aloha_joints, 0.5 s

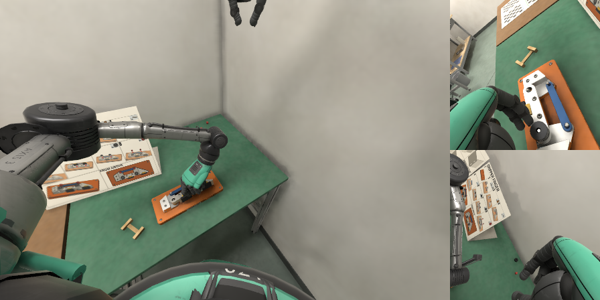R joints 115 13 -74 57 -66 86 158, 496 39 533, 0 0 -100, 26 97 0, 8, tips 15 31 125, 15 63 125, 6 43 74, -10 40 66, -21 39 59. L joints 81 35 -105 96 95 -103 -154, 352 172 68, 0 -1 -100, 79 -61 0, 28, tips 2 -25 122, 23 -67 124, 6 -68 124, -10 -41 62, -21 -39 56. Torso joints 360. Base. Camera 90 11 568, 68 12 -72, 17 -99 -1
[1.411, 0.606, -1.830, 1.677, 1.655, -1.804, -2.691, 0.29, 0.002, -0.025, 0.122, 0.023, -0.067, 0.124, 0.006, -0.068, 0.124, -0.010, -0.041, 0.062, -0.021, -0.039, 0.056, 2.015, 0.224, -1.287, 0.988, -1.146, 1.503, 2.761, 0.08, 0.015, 0.031, 0.125, 0.015, 0.063, 0.125, 0.006, 0.043, 0.074, -0.010, 0.040, 0.066, -0.021, 0.039, 0.059, 0.360, 0.000, 0.000, 0.000]

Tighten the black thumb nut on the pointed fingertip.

[1.304, 0.833, -1.698, 1.602, 1.964, -1.486, -2.027, 0.34, 0.023, -0.022, 0.125, 0.023, -0.070, 0.125, 0.006, -0.070, 0.125, -0.010, -0.040, 0.066, -0.021, -0.039, 0.059, 2.014, 0.201, -1.291, 0.959, -1.149, 1.503, 2.752, 0.07, 0.015, 0.031, 0.125, 0.015, 0.063, 0.125, 0.006, 0.043, 0.074, -0.010, 0.041, 0.065, -0.021, 0.039, 0.059, 0.361, 0.000, 0.000, -0.001]
